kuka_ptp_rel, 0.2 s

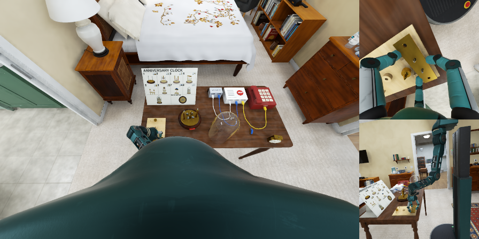R joints -41 10 76 -39 -96 -78, 381 171 27, 0 0 -100, -47 88 0, 65, tips 0 -51 152, 22 13 152, -40 23 152. Torso joints 782. Base. Head -3 62. Camera 94 -3 877, 46 -2 -89, -5 -100 0

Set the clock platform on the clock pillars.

PTP_REL {A1 0.01, A2 0.02, A3 -0.05, A4 0.00, A5 0.02, A6 0.00}
GRIP(49.7)
